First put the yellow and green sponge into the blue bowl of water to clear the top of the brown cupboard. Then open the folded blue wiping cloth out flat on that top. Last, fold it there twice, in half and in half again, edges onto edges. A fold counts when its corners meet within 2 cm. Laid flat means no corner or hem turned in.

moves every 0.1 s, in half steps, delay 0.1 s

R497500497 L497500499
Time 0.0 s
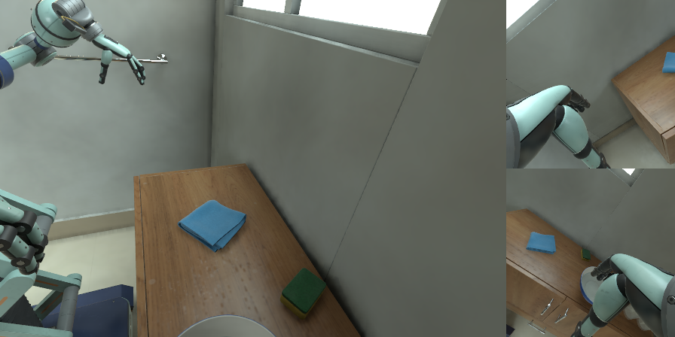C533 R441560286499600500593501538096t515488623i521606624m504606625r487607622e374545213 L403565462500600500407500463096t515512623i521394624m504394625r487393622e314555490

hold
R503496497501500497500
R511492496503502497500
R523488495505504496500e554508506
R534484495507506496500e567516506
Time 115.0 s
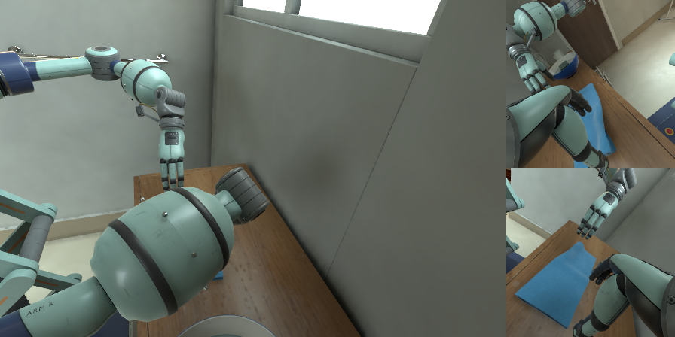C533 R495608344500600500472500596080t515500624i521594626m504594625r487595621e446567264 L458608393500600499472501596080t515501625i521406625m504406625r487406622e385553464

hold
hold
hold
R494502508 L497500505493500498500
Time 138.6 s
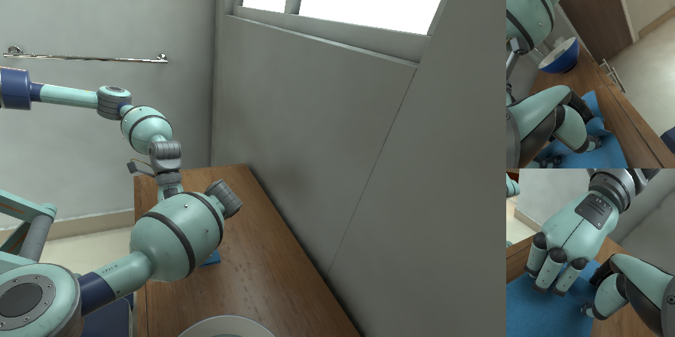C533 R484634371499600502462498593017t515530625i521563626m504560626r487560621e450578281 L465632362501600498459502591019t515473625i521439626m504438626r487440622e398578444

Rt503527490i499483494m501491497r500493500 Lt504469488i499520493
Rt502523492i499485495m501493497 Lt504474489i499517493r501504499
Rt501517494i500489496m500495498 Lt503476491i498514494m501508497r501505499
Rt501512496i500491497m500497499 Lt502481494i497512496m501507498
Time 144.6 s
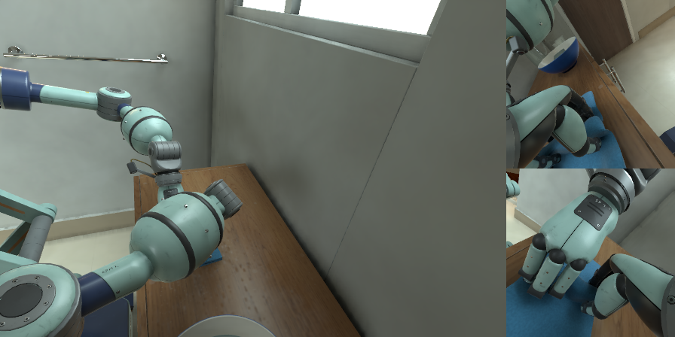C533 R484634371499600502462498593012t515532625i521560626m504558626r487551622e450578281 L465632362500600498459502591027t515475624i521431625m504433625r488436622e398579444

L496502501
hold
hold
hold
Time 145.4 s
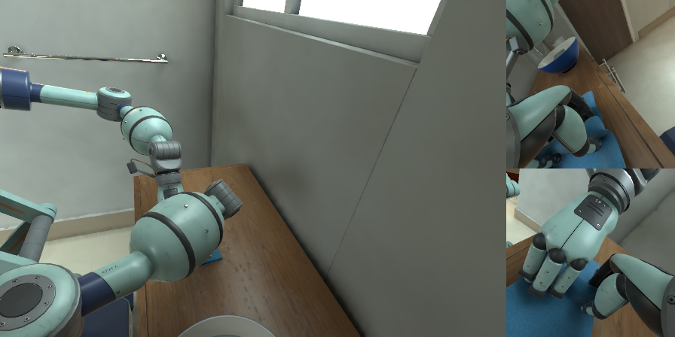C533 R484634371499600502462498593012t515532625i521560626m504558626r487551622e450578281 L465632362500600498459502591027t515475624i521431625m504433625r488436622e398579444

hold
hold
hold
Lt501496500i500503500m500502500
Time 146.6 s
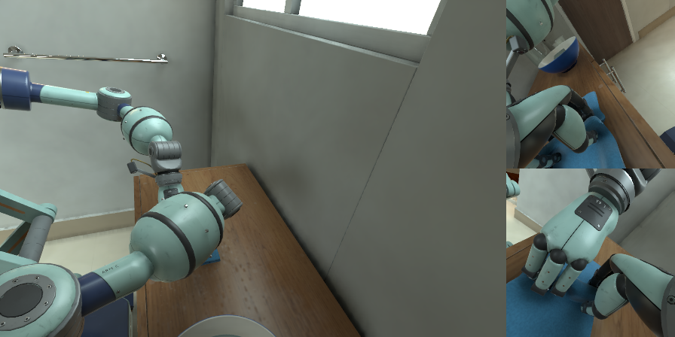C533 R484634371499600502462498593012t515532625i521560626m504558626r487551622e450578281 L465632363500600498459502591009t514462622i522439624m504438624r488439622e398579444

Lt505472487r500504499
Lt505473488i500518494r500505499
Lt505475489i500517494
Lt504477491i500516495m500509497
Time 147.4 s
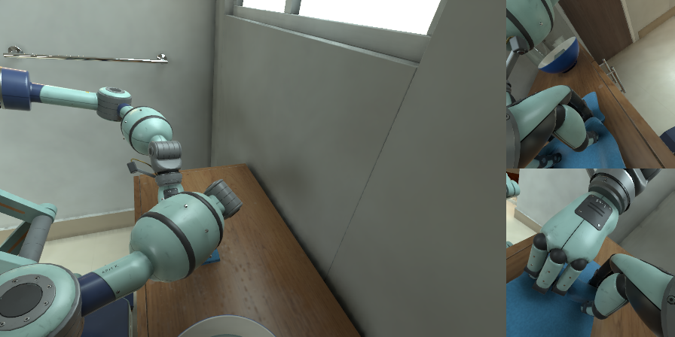C533 R484634371499600502462498593012t515532625i521560626m504558626r487551622e450578281 L465632363500600498459502591009t514464623i521439625m504440625r487441622e398579444

Lt502488496i499509497m500506498
R499500498 L496500499t502490497i499507498m500505498
R499490498 L496490499497500497500t502492497i500506498e501502497
R499476496497500499500 L496476499490500495500t502492498m500504498e494504508
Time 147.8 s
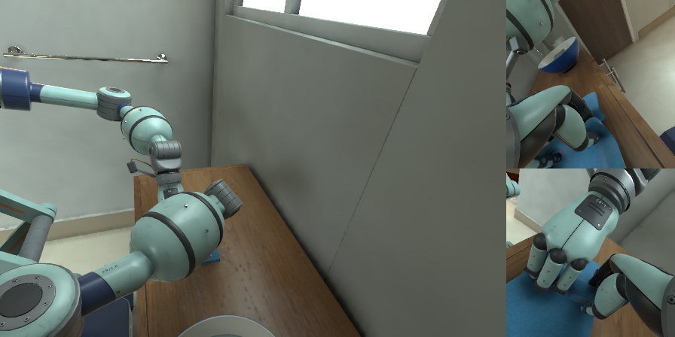C533 R484633371499600502462498593012t515532625i521560626m504558626r487551622e450578281 L465632362501600498459502591011t514465624i521439625m504440626r487442623e398578444

R499458496494500496500 L496460499478500490500e485516519
R498446494492500496500 L496448495469500487500t502490497
R499438490491500497500 L498442492463502484500i499507498
R503438484491500497500 L500444485463502484500
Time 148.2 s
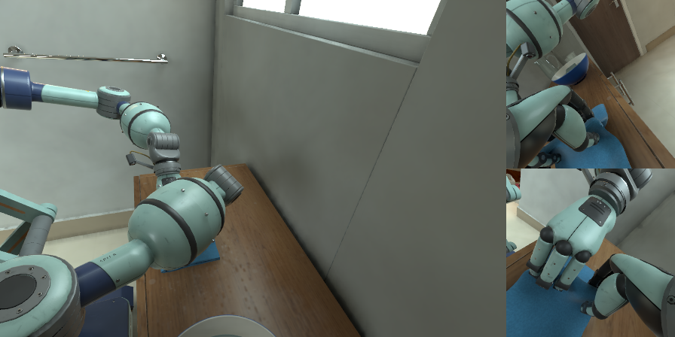C533 R484625370501600497462503593013t515531625i521560626m504558626r487551622e450573281 L465623361508598481461520590011t514466624i521439625m504440626r487443622e395579449

R507440481490500495500 L504446480463500484500t502490497m500505498
R507444477490500495500 L507448475463500484500
R507448477490500495500 L505452475463502484500
R507454477491500497500 L504458473463502484500m501505498
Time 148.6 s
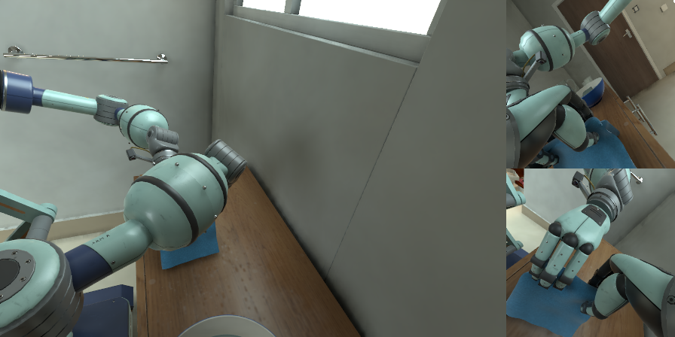C533 R486613365504599490462511592013t515531625i521560626m504558626r487551622e451566280 L467611357518588456465548581010t514465623i521438626m503440626r487444622e390587452

R505460477491500497500 L504464473463502484500
R506468479491500497500e505478523 L503472478466502486500
R504478486491500497500 L501482483469502487500
R501486491493500498500 L500490487474500490500
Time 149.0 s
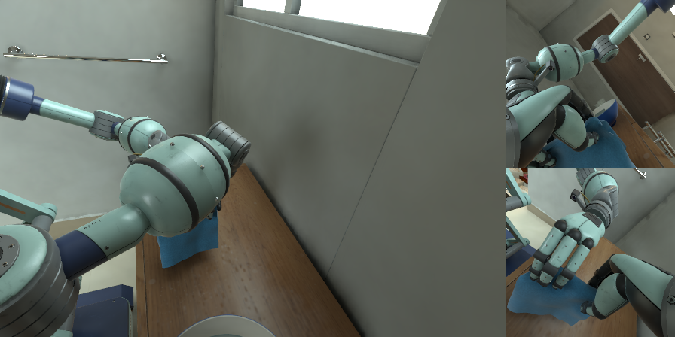C533 R488606361507598483463518591012t515531625i521559626m504558626r487551622e451561280 L469604352526572436473570567010t514465623i521438626m504440626r487444622e387600448

R498492494 L498494492485500492500
L497496497495500497500
R497498499499500498500
hold
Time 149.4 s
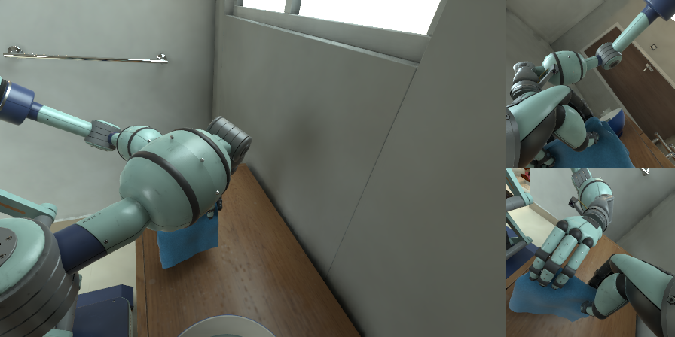C533 R489604360507598481463520591012t515531625i521559626m504558626r487551622e451559280 L470603351529564429476577560010t514465623i521439626m504440626r487444622e385608444

hold
hold
hold
hold
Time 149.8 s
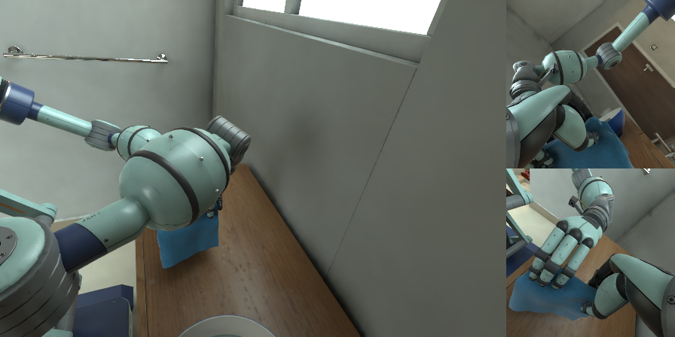C533 R489604360508598481463521591012t515531625i521559626m504558626r487551622e451559280 L470603351529564429476577560010t514465623i521439626m504440626r487444622e385608444

hold
hold
hold
hold
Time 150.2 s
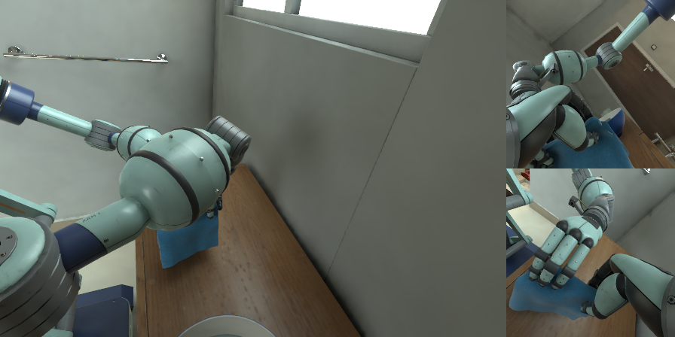C533 R489604360508598481463521591012t515531625i521559626m504558626r487551622e451559280 L470603351529564429476577560010t514465623i521439626m504440626r487444622e385608444

hold
hold
hold
hold
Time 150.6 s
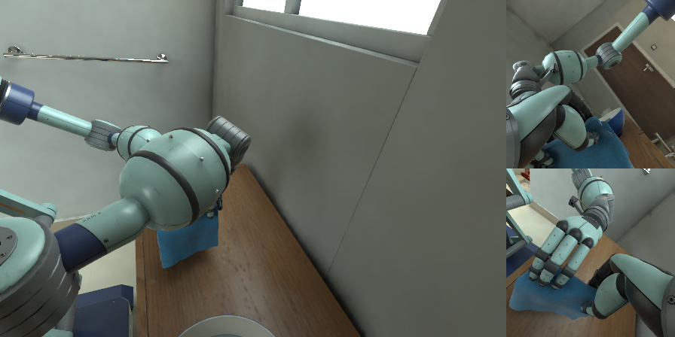C533 R489604360508598481463521591012t515531625i521559626m504558626r487551622e451559280 L470603351529564429476577560010t514465623i521439626m504440626r487444622e385608444

hold
hold
hold
hold
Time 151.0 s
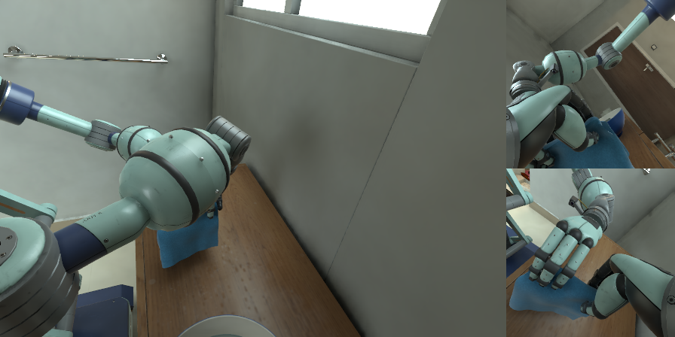C533 R489604360508598481463521591012t515531625i521559626m504558626r487551622e451559280 L470603351529564429476577560010t514465623i521439626m504440626r487444622e385608444

hold
hold
hold
hold
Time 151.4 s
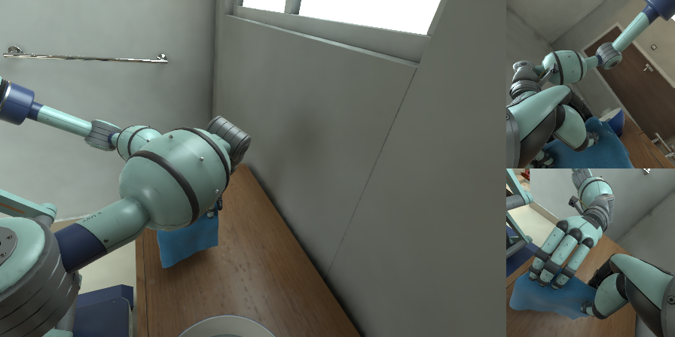C533 R489604360508598481463521591012t515531625i521559626m504558626r487551622e451559280 L470603351529564429476577560010t514465623i521439626m504440626r487444622e385608444

hold
hold
hold
hold
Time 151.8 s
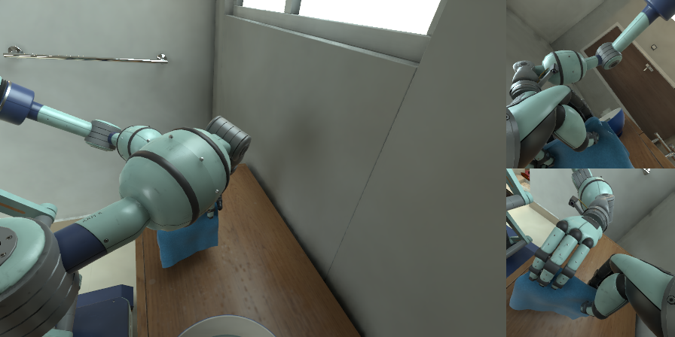C533 R489604360508598481463521591012t515531625i521559626m504558626r487551622e451559280 L470603351529564429476577560010t514465623i521439626m504440626r487444622e385608444

hold
hold
R493510511 L490510509
R488524523 L486522521e486516502
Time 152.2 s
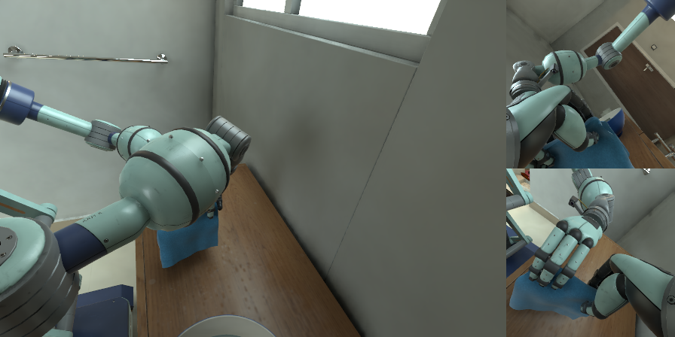C533 R489605360508598481463521591012t515531625i521559626m504558626r487551622e451559280 L470603351529564429476577560010t514465623i521439626m504440626r487444622e385608444

R481534538 L480532536e478522509
R477536547 L477534545e470526512
R475538554 L473538553e466528511
R475538554 L474538555e466524511
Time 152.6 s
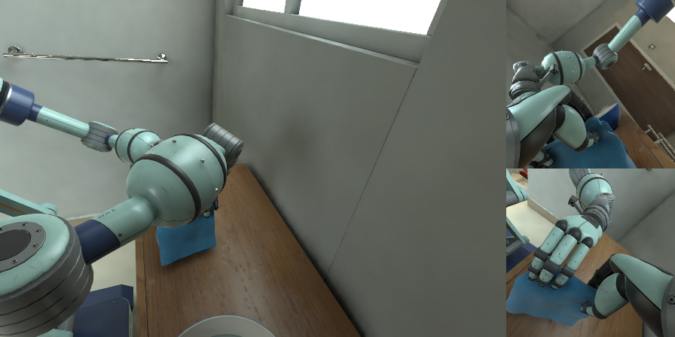C533 R485612369508598481463521590012t515531625i521559626m504558626r487551622e452562285 L466611359529564429476577560010t514465623i521439626m504440626r487444622e379611448

R474538555 L474538555
R474538557 L474538555
R475536554 L475536552
R477534552 L474534550
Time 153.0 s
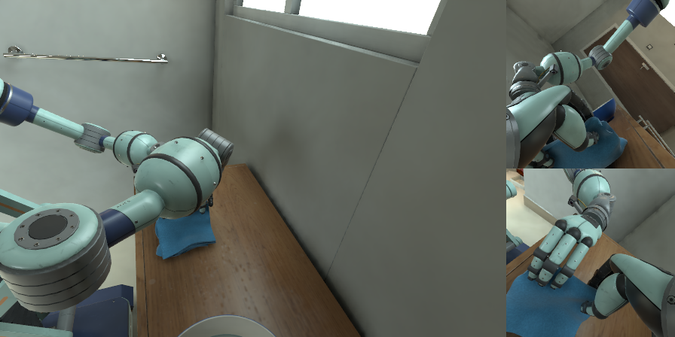C533 R480621381508598480463521590012t515532625i521559626m504558626r487551622e453566294 L461619371529564429476577559010t514465623i521439626m504440626r487444622e370616452

R478530549e496520560 L475530548505500503500
R478526543e498512558 L478524543509500503500
R482520535e496514552 L482520535512500505500
R485514530 L484516528513500506500
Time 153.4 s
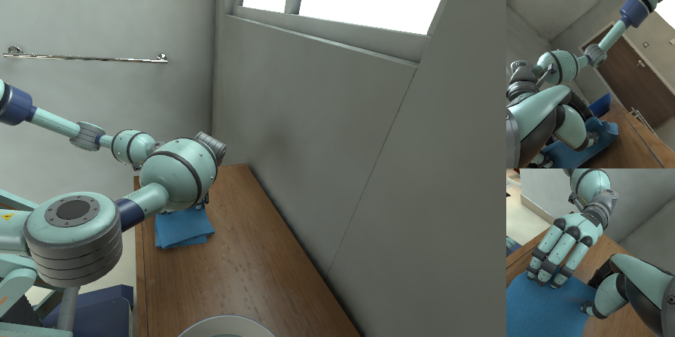C533 R476627391508598481463521590011t515532625i521559626m504558626r487551622e453568302 L457626381528568432474574563010t514465623i521439626m504440626r487444622e363617457

R490506520 L491504518512500505500
R493506511 L492504509512500505500t502491498
L495500504
R496498499 Lt502491498i500506498
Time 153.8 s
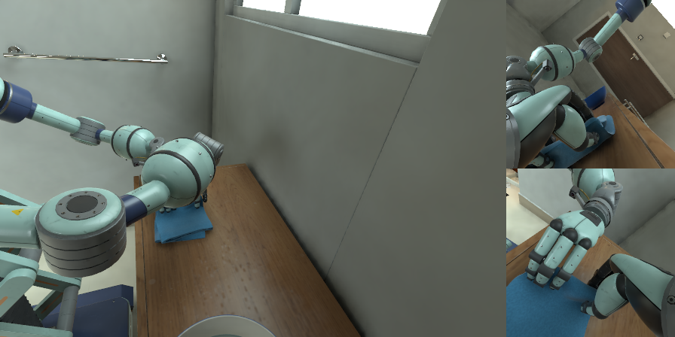C533 R474629395508598481463521591011t516532625i521559626m504558626r487551622e452570307 L456628385526574438472567569010t514466624i521439625m504441626r487444622e362614461

Lt501492498
Lt501493498i500505498
Lt501494499i500505499m500504499
Li500504499m500503499
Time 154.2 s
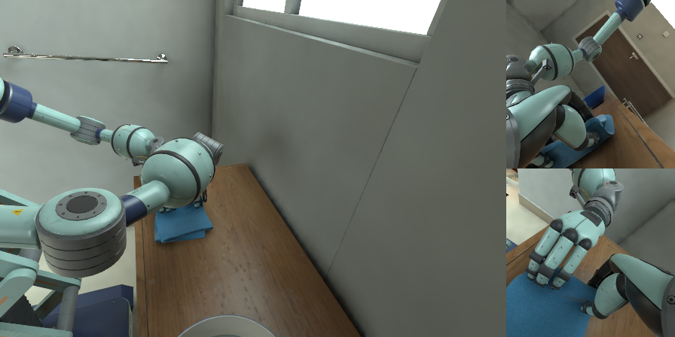C533 R474629395508598481463521591011t515532625i521559626m504558626r487551622e452570307 L456628385525574438472567569011t514466624i521439625m504441626r487444622e362614461

Lt501494499
Lt501495499m500504499r500503499
Lm500503499
Lt501499499i500501499m500500499r500499500
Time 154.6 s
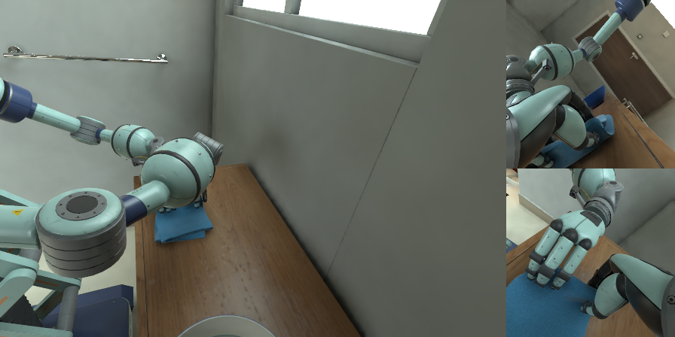C533 R474629395508598481463521591011t515532625i521559626m504558626r487551622e452570307 L456628385525574438472567569011t514466625i521439626m504441626r487444622e362614461

Lt501506500i500495500m500493499r501491500
Lt501510500i500491500m500489499r501490499
Lt501509500i500491500m500490500r501491499
Lt500507500r500491500
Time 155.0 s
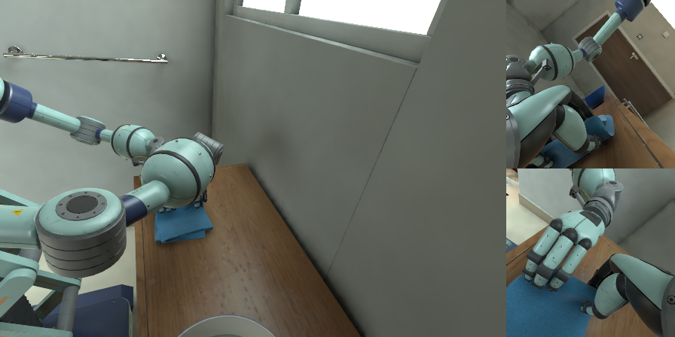C533 R474629395508598481463521591011t515532625i521559626m504558626r487551622e452570307 L455628385525574438472567569026t515474625i521433626m504433625r488436622e362614461

Lt500502500i500498500
hold
hold
L499496498508500504500
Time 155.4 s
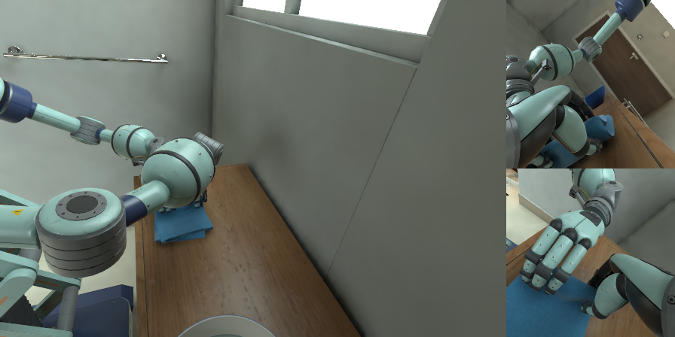C533 R474629395508598481463521591011t515532625i521558626m504558626r487551622e452570307 L455628385525574438472567569034t515478625i521429626m504429626r487429622e361614461

L499496498516500505500e530470507
R497498499 L499494498523500507500
L499496496529500512500
L499494496531500513500
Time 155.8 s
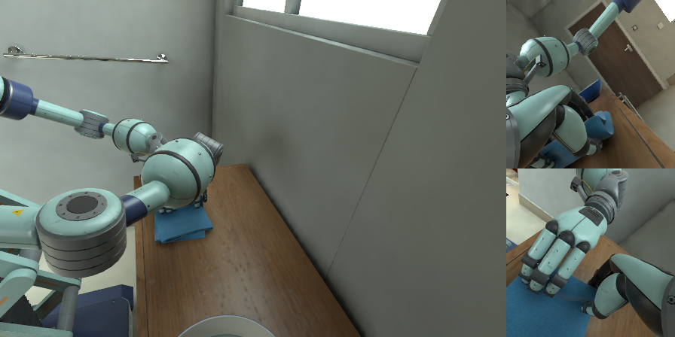C533 R474629395508598481463521591011t515532625i521558626m504558626r487551622e452570307 L456628385521583448469557576033t515478625i521429626m504429626r487429622e364608464

L499494496531500511500
L499494496526500510500
L499496496522500510500
L499498498514498506500
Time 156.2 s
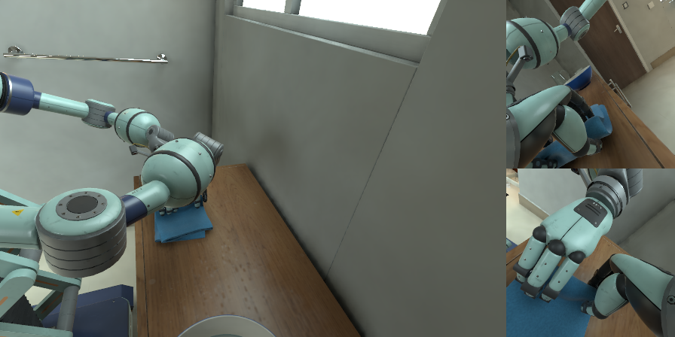C533 R474629395508598481463521591011t515532625i521558626m504558626r487551622e452570307 L456628385514593466465537586033t515478625i521429626m504429626r487429622e371598466

hold
L496498499
hold
hold
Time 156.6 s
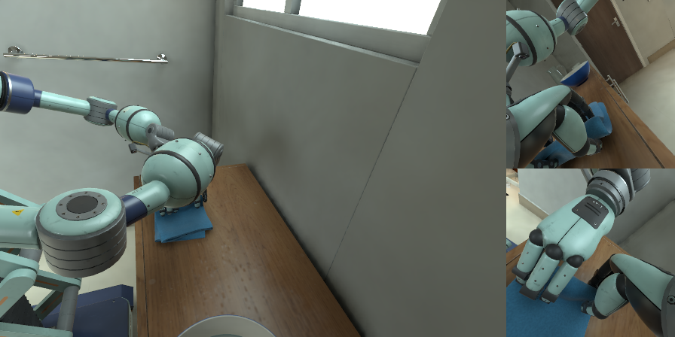C533 R474629395508598481463521591011t515532625i521558626m504558626r487551622e452570307 L456628385512595470464532587033t515478625i521429626m504429626r487429622e374595466

hold
hold
hold
hold
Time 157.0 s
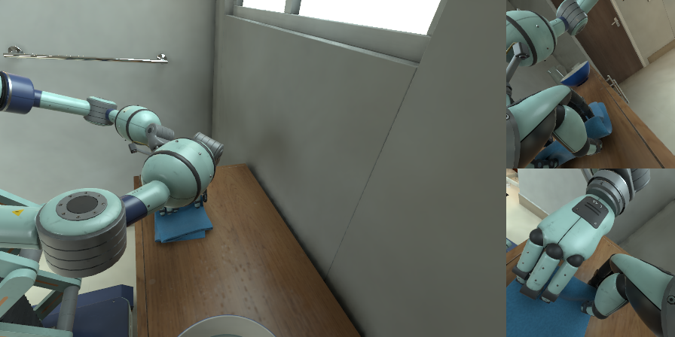C533 R474629395508598481463521591011t515532625i521558626m504558626r487551622e452570307 L456628385512595470464533587033t515478625i521429626m504429626r487429622e373595466

L499496496514502506500t500496500i500503500m500503500r500503500e529478486
L500494494526502510500t500493500i500506500m500506500r500506500
L502490493531500511500t500490500i500509500m500509500r500509500
L499494496528498510500t500495500i500506500m500506500r500506500
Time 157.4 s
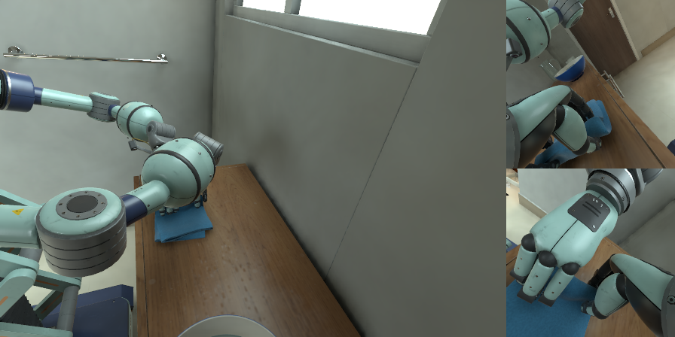C533 R475629395508598481463521591011t515532625i521558626m504558626r487551622e452570307 L456627385507598481463520591025t515473625i521433626m504433626r487433622e377591465

L499492498517500507500t500495500i500506500m500506500r500506500
L497496499507500502500t501494498i500505499m500503499r500505500
Lt502479493i499513496m501507497r500506500
Lt504469487i499518493m501510496r500506500
